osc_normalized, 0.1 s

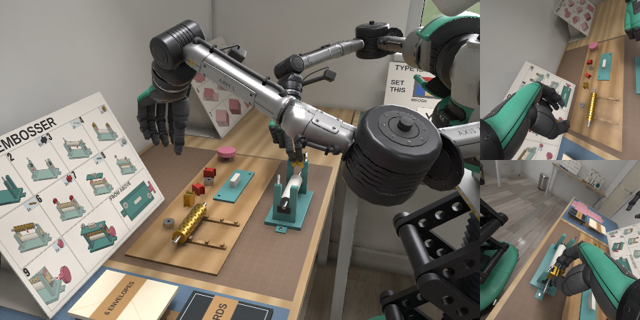R 414 -137 853, -19 6 -98, 19 98 2, 13, tips 15 33 124, 23 61 125, 7 61 125, -10 42 56, -22 42 51. L 651 128 983, 0 0 -100, -50 86 0, 30, tips 15 -24 124, 21 -69 125, 4 -69 125, -13 -70 121, -28 -72 110. Base. Camera 459 859 1295, 9 -90 -42, -99 -10 1

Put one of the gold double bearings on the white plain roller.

[-0.006, 0.002, -0.057, 0.000, 0.000, 0.000, 0.99, 0.000, 0.000, 0.000, 0.000, 0.000, 0.000, 0.000, 0.000, 0.000, 0.000, 0.000, 0.000, 0.000, 0.000, 0.000, 0.000, 0.000, 0.000, 0.000, 0.000, 0.000, 0.37, 0.000, 0.000, 0.000, 0.000, 0.000, 0.000, 0.000, 0.000, 0.000, 0.000, 0.000, 0.000, 0.000, 0.000, 0.000, 0.000, 0.000, 0.000]
